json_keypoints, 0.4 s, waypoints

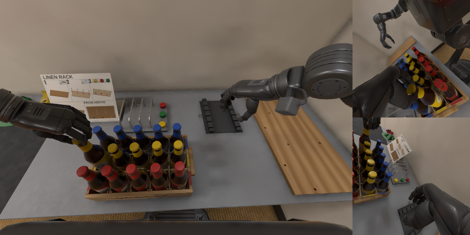R 348 -178 1101, 3 3 -100, 71 70 4, 43, tips 15 18 125, 21 76 125, 3 76 125, -13 76 121, -27 79 109. L 258 281 1086, 6 -5 -100, -5 100 -5, 19, tips 16 -31 124, 22 -65 125, 4 -65 125, -13 -60 122, -28 -62 109. Base. Head 0 52. Camera 70 1 1433, 61 0 -79, 0 -100 0
{"right": {"points": [344.5, -180.6, 1221.3, 325.0, -199.6, 1100.2, 370.1, -155.4, 1102.5], "thumb": [15.0, 17.7, 124.8], "index": [20.8, 75.7, 125.4], "middle": [3.5, 76.2, 125.4], "ring": [-12.9, 76.3, 121.4], "little": [-27.5, 78.5, 109.2]}, "left": {"points": [250.5, 286.8, 1205.1, 257.1, 300.2, 1084.4, 259.1, 261.2, 1086.6], "thumb": [15.6, -30.7, 123.7], "index": [21.6, -65.1, 125.4], "middle": [4.0, -64.7, 125.3], "ring": [-12.9, -59.7, 122.0], "little": [-27.7, -61.7, 109.4]}, "base": [0.0, 0.0, 0.000], "head": [0.001, 0.900]}

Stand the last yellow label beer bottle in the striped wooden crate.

{"right": {"points": [344.4, -180.5, 1221.3, 325.0, -199.4, 1100.3, 369.8, -155.4, 1102.5], "thumb": [15.1, 18.3, 124.3], "index": [20.7, 75.4, 125.4], "middle": [3.5, 76.3, 125.3], "ring": [-12.9, 76.4, 121.4], "little": [-27.4, 77.9, 109.2]}, "left": {"points": [249.9, 286.6, 1198.5, 257.0, 292.6, 1078.2, 258.2, 268.4, 1079.5], "thumb": [16.3, -44.7, 119.1], "index": [20.8, -57.6, 123.2], "middle": [4.4, -57.4, 122.1], "ring": [-12.9, -59.6, 122.1], "little": [-27.5, -61.9, 109.4]}, "base": [0.0, 0.1, 0.000], "head": [-0.002, 0.900]}
